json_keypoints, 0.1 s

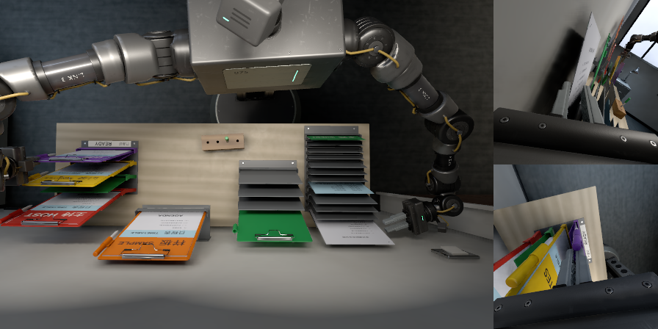R 301 -750 1085, -20 -2 -98, -98 6 20, 3. L 586 400 1021, 27 -96 -2, -93 -26 27, 19. Base. Camera 390 -56 2106, -4 -1 -100, 6 100 -1
{"right": {"points": [324.6, -748.3, 1202.9, 312.0, -750.9, 1083.0, 289.3, -749.4, 1087.6]}, "left": {"points": [553.5, 515.9, 1023.0, 567.7, 395.2, 1026.0, 604.1, 405.6, 1015.5]}, "base": [0.0, 0.0, 0.000]}

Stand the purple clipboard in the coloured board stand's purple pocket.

{"right": {"points": [321.7, -750.3, 1201.2, 308.9, -750.0, 1081.5, 288.8, -748.6, 1085.4]}, "left": {"points": [557.7, 514.4, 1021.2, 571.7, 393.6, 1024.9, 608.1, 403.9, 1014.3]}}
